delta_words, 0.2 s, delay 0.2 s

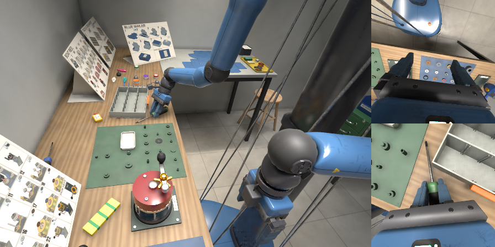R -110 629 882, -35 88 -32, -67 0 74, 26. L 202 453 243, 0 100 0, 21 0 -98, 94. Base. Camera 645, 6 61 79, 100 -9 0

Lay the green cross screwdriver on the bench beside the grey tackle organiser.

R down 1 tipaway 0 open 19 L right 0 B500500500
